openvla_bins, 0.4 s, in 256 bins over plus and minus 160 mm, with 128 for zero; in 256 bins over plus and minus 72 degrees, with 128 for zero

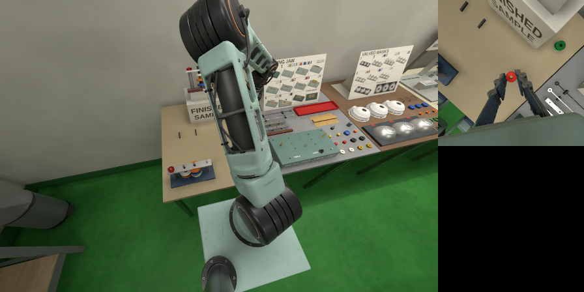R 102 -165 775, -25 46 85, 32 -79 52, 26. Base. Camera 706, 0 -56 -83

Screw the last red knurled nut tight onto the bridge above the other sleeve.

94 180 82 128 116 110 29 128 128 128
